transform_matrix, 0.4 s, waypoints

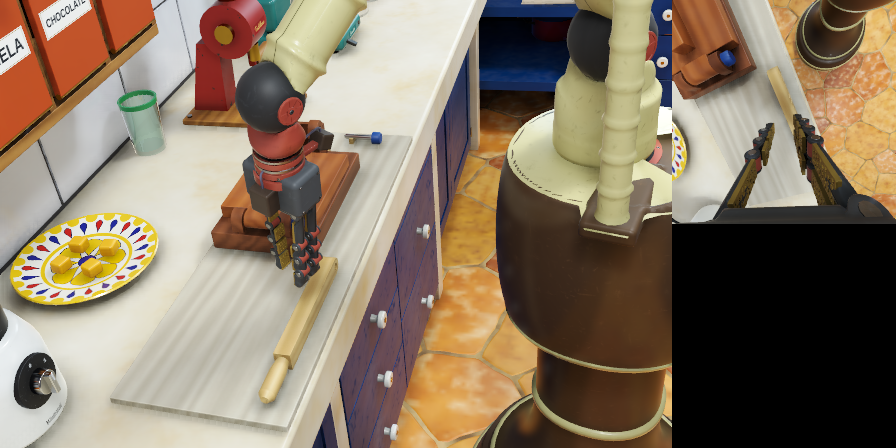R 345 462 113, 11 -10 -99, -98 15 -13, 31. Camera -206 1177 800, 45 -68 -58, -87 -48 -11
matrix: -0.157 -0.981 0.113 0.345 -0.984 0.145 -0.101 0.462 0.083 -0.127 -0.988 0.113; gripper: 0.031

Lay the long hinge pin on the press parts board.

matrix: -0.559 -0.808 0.187 0.371 -0.820 0.506 -0.267 0.422 0.121 -0.303 -0.945 0.130
